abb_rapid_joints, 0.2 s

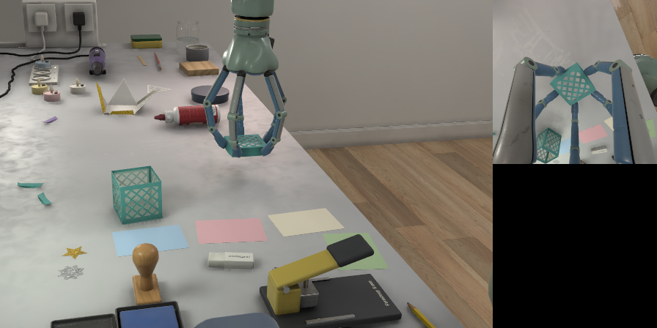R joints -4 27 12 10 -4 19 -154, 598 -128 803, 0 1 -100, -71 70 0, 70, tips 0 -42 191, 37 -12 191, 24 33 191, -24 33 191, -38 -12 191. Torso joints 205. Camera 71 791 1212, 46 -80 -39, -86 -51 3
MoveAbsJ [-3.8,27.0,12.3,10.1,-3.9,19.3,-154.0], vmax, fine, tool0;
g_MoveTo 69.6;
Set_thumb [0.0,-41.9,191.3];
Set_index [37.3,-12.1,190.8];
Set_middle [23.8,32.7,191.0];
Set_ring [-23.9,32.9,190.9];
Set_little [-37.9,-12.3,190.9];
Set_torso [205.0];

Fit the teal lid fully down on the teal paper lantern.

MoveAbsJ [-6.5,25.4,13.4,9.8,-5.6,21.3,-153.7], vmax, fine, tool0;
g_MoveTo 54.7;
Set_thumb [0.0,-33.4,189.5];
Set_index [29.9,-9.6,189.2];
Set_middle [18.8,25.1,189.3];
Set_ring [-18.9,26.2,189.3];
Set_little [-29.3,-9.8,189.2];
